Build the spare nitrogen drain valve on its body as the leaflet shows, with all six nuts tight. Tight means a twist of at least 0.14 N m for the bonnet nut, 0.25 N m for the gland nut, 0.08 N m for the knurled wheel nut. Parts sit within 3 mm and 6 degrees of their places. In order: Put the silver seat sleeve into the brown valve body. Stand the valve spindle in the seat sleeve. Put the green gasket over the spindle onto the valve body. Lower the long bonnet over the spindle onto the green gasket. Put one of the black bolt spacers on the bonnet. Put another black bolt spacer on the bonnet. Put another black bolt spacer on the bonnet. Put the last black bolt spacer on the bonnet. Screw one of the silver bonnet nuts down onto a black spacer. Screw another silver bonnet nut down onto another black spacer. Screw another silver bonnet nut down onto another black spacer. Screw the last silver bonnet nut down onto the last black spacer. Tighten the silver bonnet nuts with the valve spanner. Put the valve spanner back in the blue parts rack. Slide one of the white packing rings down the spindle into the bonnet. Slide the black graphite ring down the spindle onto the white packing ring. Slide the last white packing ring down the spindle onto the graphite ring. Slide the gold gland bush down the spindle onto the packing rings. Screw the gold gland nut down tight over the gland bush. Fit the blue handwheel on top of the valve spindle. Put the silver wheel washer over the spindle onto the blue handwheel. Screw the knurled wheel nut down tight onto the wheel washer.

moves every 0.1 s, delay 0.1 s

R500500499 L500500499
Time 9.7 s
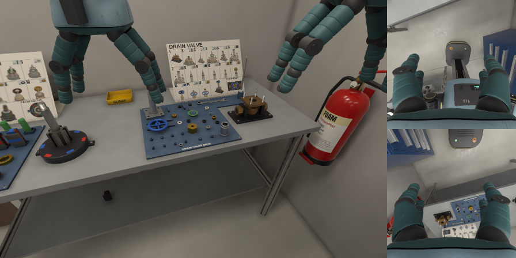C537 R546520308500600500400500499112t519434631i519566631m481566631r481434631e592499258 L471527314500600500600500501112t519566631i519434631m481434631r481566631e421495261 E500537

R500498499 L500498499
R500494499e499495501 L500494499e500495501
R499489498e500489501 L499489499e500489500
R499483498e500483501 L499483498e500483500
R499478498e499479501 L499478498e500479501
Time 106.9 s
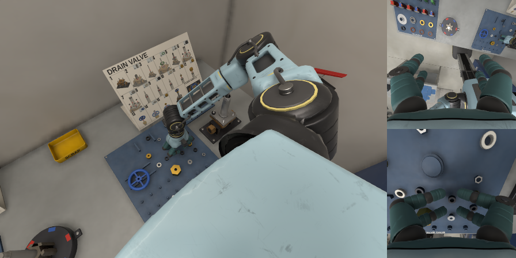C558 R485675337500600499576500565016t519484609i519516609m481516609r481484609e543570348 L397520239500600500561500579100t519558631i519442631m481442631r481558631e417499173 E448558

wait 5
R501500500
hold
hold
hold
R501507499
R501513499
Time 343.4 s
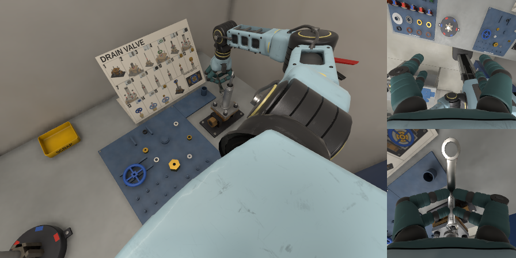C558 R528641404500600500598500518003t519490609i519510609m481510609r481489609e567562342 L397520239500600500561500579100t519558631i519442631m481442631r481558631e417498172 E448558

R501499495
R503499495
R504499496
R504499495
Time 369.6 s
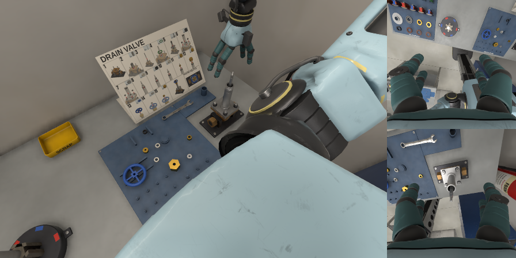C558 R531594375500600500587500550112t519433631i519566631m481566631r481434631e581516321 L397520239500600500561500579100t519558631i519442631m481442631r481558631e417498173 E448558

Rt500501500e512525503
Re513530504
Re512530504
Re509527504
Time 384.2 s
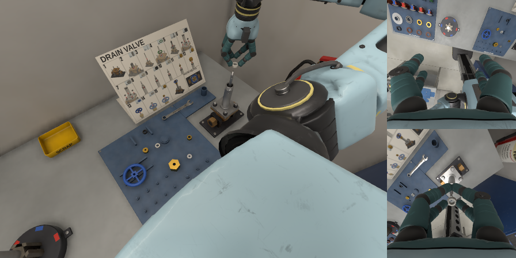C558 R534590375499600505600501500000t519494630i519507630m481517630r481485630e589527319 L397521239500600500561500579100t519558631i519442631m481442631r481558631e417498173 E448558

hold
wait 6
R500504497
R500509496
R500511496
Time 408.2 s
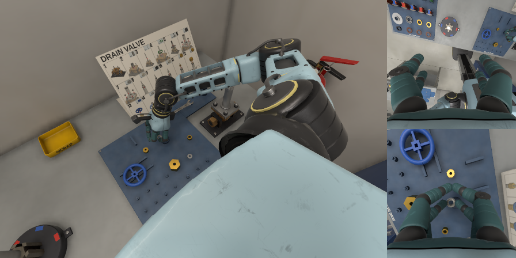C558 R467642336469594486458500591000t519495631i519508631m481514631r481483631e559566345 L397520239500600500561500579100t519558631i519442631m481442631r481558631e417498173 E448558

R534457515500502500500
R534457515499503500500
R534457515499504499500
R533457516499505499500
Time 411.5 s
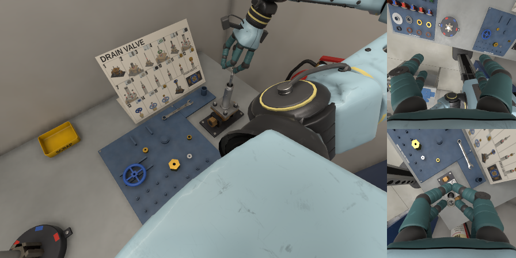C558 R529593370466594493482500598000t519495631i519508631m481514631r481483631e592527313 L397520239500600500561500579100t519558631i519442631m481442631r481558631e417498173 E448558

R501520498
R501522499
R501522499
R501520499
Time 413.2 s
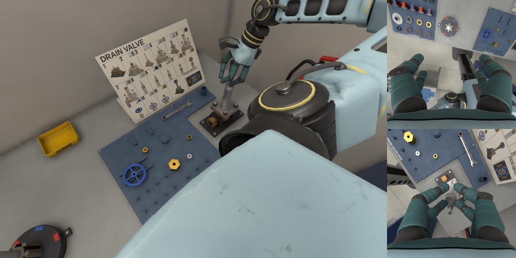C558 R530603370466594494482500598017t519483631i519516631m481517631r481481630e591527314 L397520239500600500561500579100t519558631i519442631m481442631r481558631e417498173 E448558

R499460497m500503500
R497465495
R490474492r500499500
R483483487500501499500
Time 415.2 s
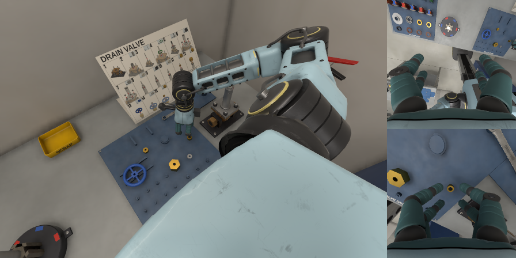C558 R493650345500600499517501599028t519478631i519522631m481522631r481478631e563566343 L397521239500600500561500579100t519558631i519442631m481442631r481558631e417498172 E448558

R499513498
hold
R500502499
hold
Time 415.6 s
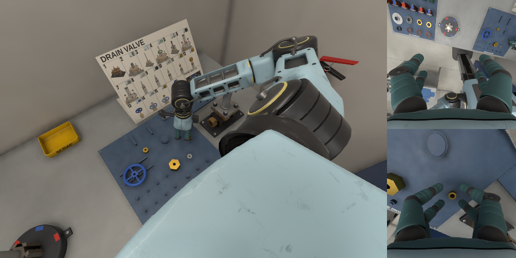C558 R492655344500600500517500599028t519478631i519522631m481522631r481478631e562568343 L397520239500600500561500579100t519558631i519442631m481442631r481558631e417498173 E448558

R501500499
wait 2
R500508500
R500515501
R500519501
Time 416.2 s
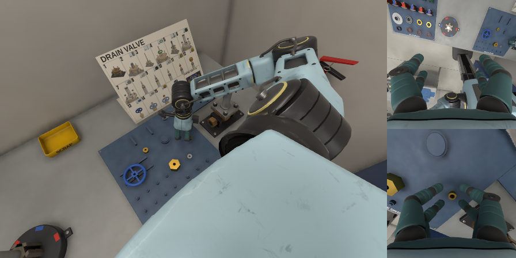C558 R492656345500600500517500599028t519478631i519522631m481522631r481478631e561569343 L397520239500600500561500579100t519558631i519442631m481442631r481558631e417498173 E448558

R500516500
hold
R500503499
R500500499
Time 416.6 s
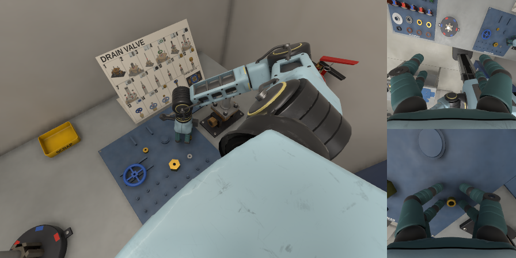C558 R492662345500600500517500599028t519478631i519522631m481522631r481478631e560572342 L397521239500600500561500579100t519558631i519442631m481442631r481558631e417498172 E448558

hold
hold
Rt500504500i500496500m500495500r500506499
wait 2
Rt500504500i500496500m500495500r500504500
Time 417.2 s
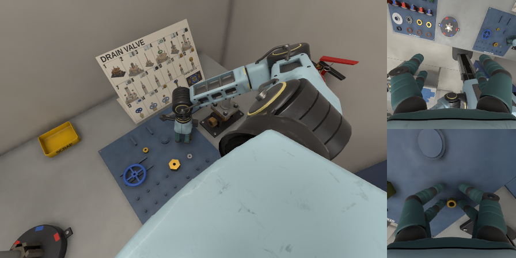C558 R492662345500600500517500599022t519481631i519519631m481518631r481482631e560572342 L397521239500600500561500579100t519558631i519442631m481442631r481558631e417498173 E448558

Ri500496500m500495500r500504500
Rt500504500i500496500m500500501r500499500
Rt500504501i500496501m500501500r500499500
Ri500496501
Rt500504500i500496500
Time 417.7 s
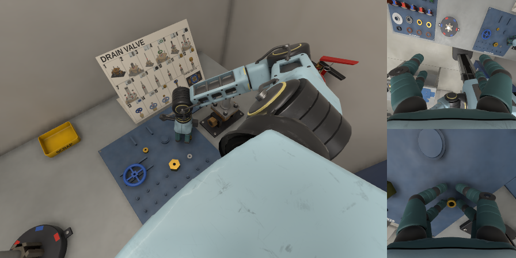C558 R492662345500600500517500599012t519486631i519514631m481517632r481482631e560572342 L397521239500600500561500579100t519558631i519442631m481442631r481558631e417498173 E448558

Rt500505500i500494500
Rt500506500i500494500
Rt500505500i500495500
Rm500499500r500501500
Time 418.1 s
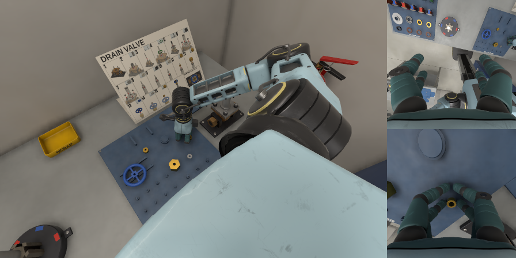C558 R492662345500600500517500599000t519492631i519508631m481518631r481482631e560572342 L397521239500600500561500579100t519558631i519442631m481442631r481558631e417498173 E448558

Rt500503498i500494497m500492498r500507498
Rt500503500i500497500m500494500r500505500
Rt500501499i500498499m500498499r500501499
Rt500504499i500495498m500495498r500504499
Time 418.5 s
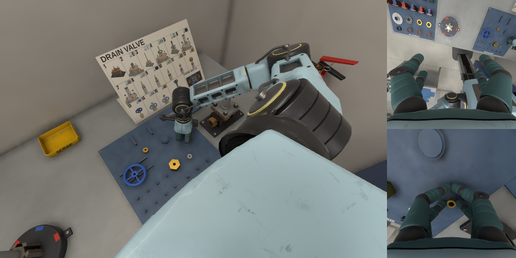C558 R492662345500600500517500599000t519494631i519507632m481516632r481483631e560572342 L397521239500600500561500579100t519558631i519442631m481442631r481558631e417498173 E448558

Ri500494497r500505498
hold
hold
R501490499
R502479500
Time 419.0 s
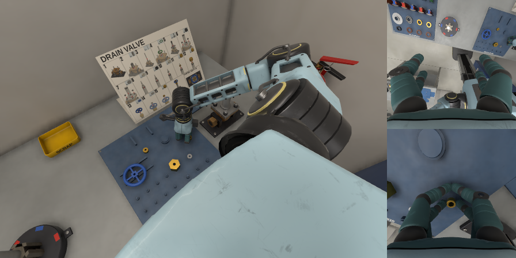C558 R492662345500600500517500599000t519494631i519507631m481515631r481483631e561571342 L397521239500600500561500579100t519558631i519442631m481442631r481558631e417498173 E448558

R506466503
R510459505
R514454506t500502499i500495498
R515453507
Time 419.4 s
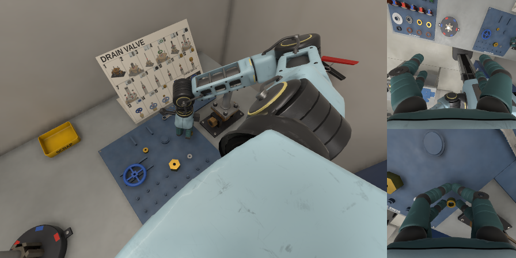C558 R494650346499600500517500599000t519494631i519507631m481515631r481483631e565562343 L397521239500600500561500579100t519558631i519442631m481442631r481558631e417498173 E448558

R516452508
R516453509
R516452509i500496498
R517453509
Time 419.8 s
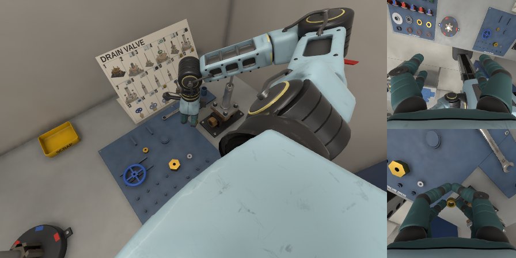C558 R499633350499600501517500599000t519494631i519507631m481515631r481483631e571548341 L397521239500600500561500579100t519558631i519442631m481442631r481558631e417498173 E448558

R518453510e516468486
R518453510e516471484
R519453510e516474482
R519454511
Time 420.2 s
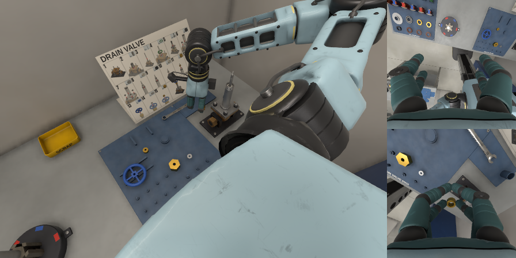C558 R505616353499600501517500599000t519494631i519507631m481515631r481483631e578536335 L397520239500600500561500579100t519558631i519442631m481442631r481558631e417498173 E448558

R520455512
R521455513
R522456513
R524457515
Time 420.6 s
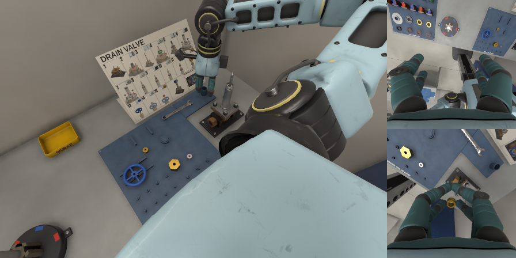C558 R513600358499600500517500599000t519494631i519507631m481515631r481483631e583528327 L397520239500600500561500579100t519558631i519442631m481442631r481558631e417498173 E448558

R526460517
R527464519t500502499
R527474520
R525486520
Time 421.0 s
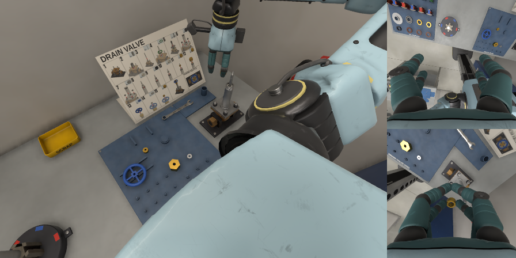C558 R521587364499600500517500599000t519494631i519507631m481515631r481483631e586525322 L397520239500600500561500579100t519558631i519442631m481442631r481558631e417498173 E448558

R521499518
R516509514
R509514508
R504514503t500501499
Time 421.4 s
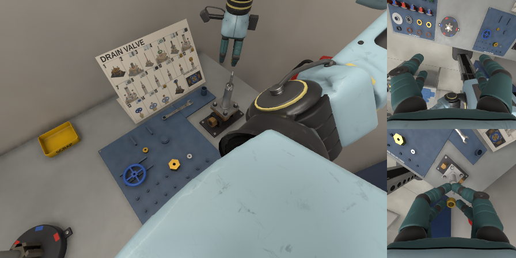C558 R528587371499600500517501599000t519494631i519507631m481515631r481483631e586525321 L397520239500600500561500579100t519558631i519442631m481442631r481558631e417498173 E448558

R502510500
R501506499
Rt500502499i500497498
R500500498
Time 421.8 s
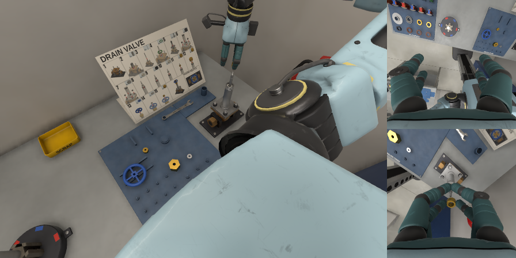C558 R529590372500600500517500599000t519493631i519506631m481515631r481483631e586525321 L397520239500600500561500579100t519558631i519442631m481442631r481558631e417498173 E448558

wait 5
R500499498
hold
hold
hold
R501504498
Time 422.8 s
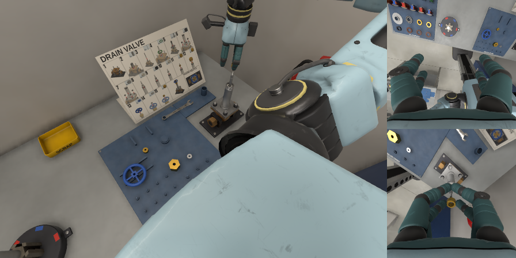C558 R529590371500600500517500599000t519493631i519507630m481515631r481483631e586525321 L397520239500600500561500579100t519558631i519442631m481442631r481558631e417498173 E448558

R501509497
R501511497
R501511498
R500512498i500496499
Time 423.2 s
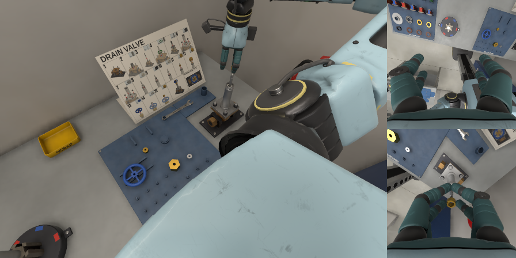C558 R529594371500600500517500599000t519493631i519507630m481515631r481483631e586525321 L397520239500600500561500579100t519558631i519442631m481442631r481558631e417498173 E448558

R500516498
R500520498
R500522499
R500522499
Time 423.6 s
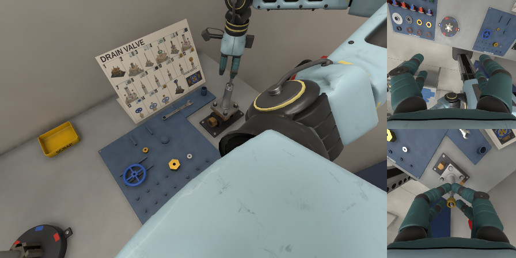C558 R529601371500600500517500599000t519493631i519506631m481515631r481483631e585526323 L397520239500600500561500579100t519558631i519442631m481442631r481558631e417498173 E448558

R500521499
R500517498
R500514498
R500510498
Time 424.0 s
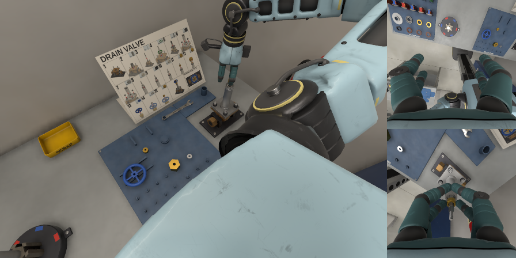C558 R529608371500600500517500599000t519493631i519506631m481515631r481483631e584527325 L397520239500600500561500579100t519558631i519442631m481442631r481558631e417498173 E448558

R500507499
R500504499
hold
hold
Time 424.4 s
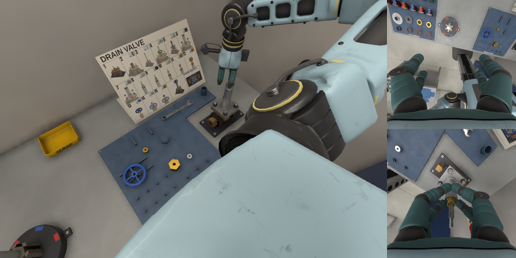C558 R529610371500600500517500599000t519493631i519506631m481515631r481483631e584528325 L397520239500600500561500579100t519558631i519442631m481442631r481558631e417498173 E448558

R501499498
hold
Ri500497498
R500498499t500495500i500504499m500500499r500500499
R500495499t500484501i500516501m500508500r500493500
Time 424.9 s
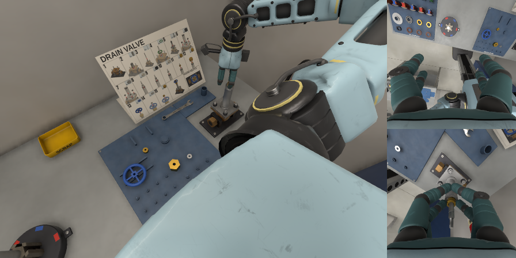C558 R529610371500600500517500599000t519493631i519506631m481516631r481483631e584527325 L397520239500600500561500579100t519558631i519442631m481442631r481558631e417498173 E448558

R500487499t500477501i500524501m500514500r500488500
R500477498t500480500m500513500r500488500
R500467498e505498493
R500460498
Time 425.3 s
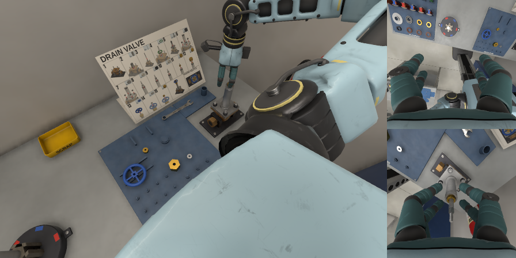C558 R529605371500600500517500599040t519471631i519527632m481527631r481473631e585526323 L397520239500600500561500579100t519558631i519442631m481442631r481558631e417498173 E448558

R500460498t500499500
R498466496t500501500i500500499
R491473489499499500500
R483479481499497500500
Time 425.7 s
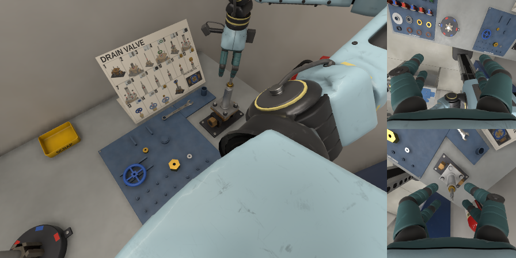C558 R528592370500600500517500599045t519469631i519530631m481530631r481470631e586525321 L397521239500600500561500579100t519558631i519442631m481442631r481558631e416499173 E448558

R474487471500494500500
R469497464500491500500
R466512459500488500500
R465525458499485500500
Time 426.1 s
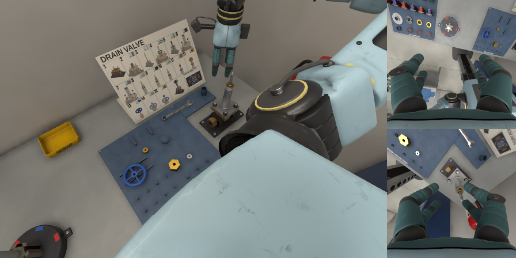C558 R519588360500600500509500600044t519470631i519530631m481530631r481470631e585526323 L397521239500600500561500579100t519558631i519442631m481442631r481558631e417498173 E448558

R465539457499482500500
R466548457499480501500
R468554456499479501500
R469556456500480501500
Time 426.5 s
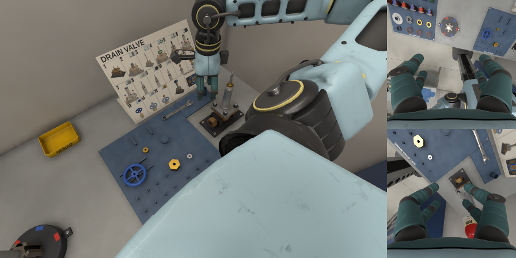C558 R507602346501600500487500599044t519470631i519530631m481530631r481470631e579534333 L397521239500600500561500579100t519558631i519442631m481442631r481558631e417498173 E448558

R470557456500481501500
R470557456500484501500
R470556457500488501500
R471555458500493501500
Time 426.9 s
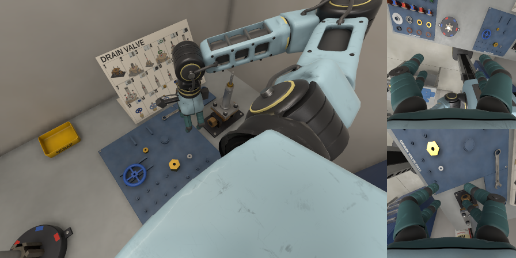C558 R496623331501600500465501594044t519470631i519530631m481530631r481470631e568555343 L397521239500600500561500579100t519558631i519442631m481442631r481558631e417499173 E448558

R473552461
R476547465
R481541471e474541495
R486534477
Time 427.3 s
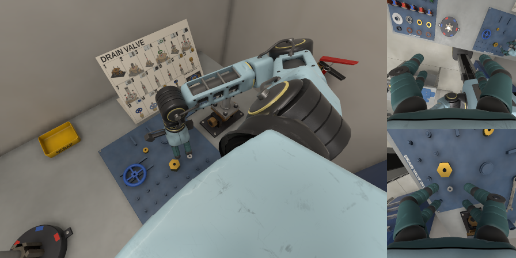C558 R486641318501600499462501592044t519470631i519530631m481530631r481470631e556575342 L397521239500600500561500579100t519558631i519442631m481442631r481558631e417499173 E448558

R491526485
R495519491
R498512495
R500506497
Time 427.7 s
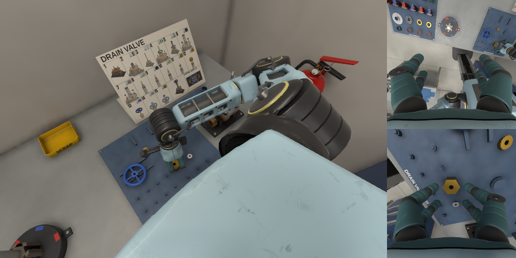C558 R483650313500600500462500592044t519470631i519530631m481530631r481470631e552581341 L397520239500600500561500579100t519558631i519442631m481442631r481558631e417498173 E448558

hold
R501501499
hold
hold
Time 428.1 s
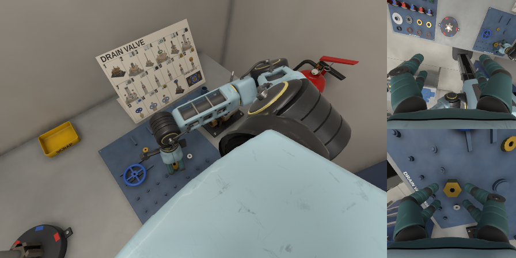C558 R483651313500600500462500592044t519470631i519530631m481530631r481470631e552581341 L397520239500600500561500579100t519558631i519442631m481442631r481558631e417498173 E448558

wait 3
R501500500
hold
hold
R501510501
R502519501500499500500
R501524501
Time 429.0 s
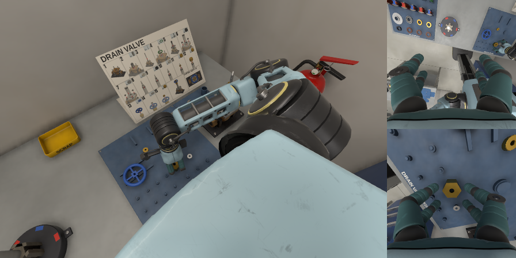C558 R483654313500600500461500592044t519470631i519530631m481530631r481470631e552582340 L397520239500600500561500579100t519558631i519442631m481442631r481558631e417498173 E448558

R501520500
R501513500
hold
R501501499
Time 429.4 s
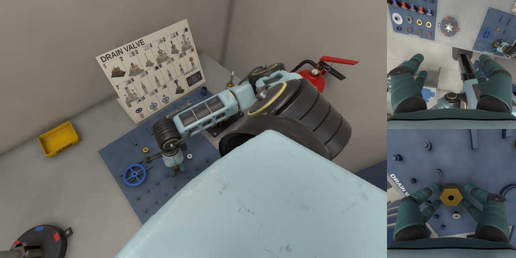C558 R483660313500600500461501592044t519470631i519530631m481530631r481470631e552584339 L397520239500600500561500579100t519558631i519442631m481442631r481558631e417498173 E448558

hold
hold
Rt500505500i500496500m500495500r500505500
hold
Rt500505500
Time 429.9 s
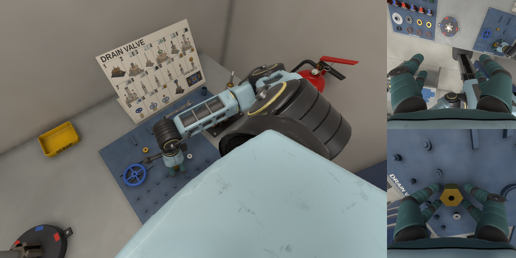C558 R483660313500600500461500592039t519473631i519528631m481527631r481472631e552584339 L397520239500600500561500579100t519558631i519442631m481442631r481558631e417498173 E448558

Rt500505500i500496500m500496500r500505500
Rt500505500i500496500m500496500r500505500
Rt500505500m500496500
Rt500505500i500496500m500496500r500504500
